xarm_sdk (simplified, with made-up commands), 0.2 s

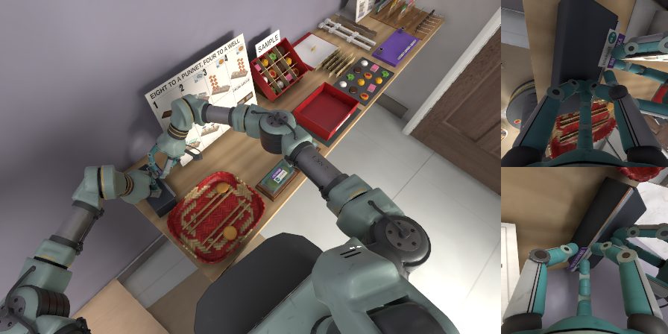R 642 -2 72, -2 58 -82, -5 82 58, 24, tips 0 -20 147, 17 10 147, -17 10 147. L 596 49 74, 17 -43 -89, 72 -56 41, 0, tips 0 8 146, 4 -1 146, -6 -1 146. Base. Camera 109 100 873, 38 -37 -85, -63 -77 5
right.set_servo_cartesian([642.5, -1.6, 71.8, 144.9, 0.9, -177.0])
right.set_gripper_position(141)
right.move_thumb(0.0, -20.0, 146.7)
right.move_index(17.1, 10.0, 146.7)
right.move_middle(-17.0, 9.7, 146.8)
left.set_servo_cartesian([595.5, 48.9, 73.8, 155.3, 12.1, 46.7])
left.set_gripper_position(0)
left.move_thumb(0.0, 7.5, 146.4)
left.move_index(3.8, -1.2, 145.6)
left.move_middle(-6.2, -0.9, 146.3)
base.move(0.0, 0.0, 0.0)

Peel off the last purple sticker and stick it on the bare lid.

right.set_servo_cartesian([644.5, -1.1, 72.0, 144.8, 0.8, -176.9])
right.set_gripper_position(10)
right.move_thumb(0.0, -12.1, 144.1)
right.move_index(9.5, 5.5, 142.2)
right.move_middle(-8.8, 5.3, 142.3)
left.set_servo_cartesian([597.8, 48.2, 59.4, 155.6, 11.9, 46.8])
left.set_gripper_position(240)
left.move_thumb(0.0, -19.5, 128.0)
left.move_index(-28.2, 16.5, 116.2)
left.move_middle(27.9, 16.1, 116.1)
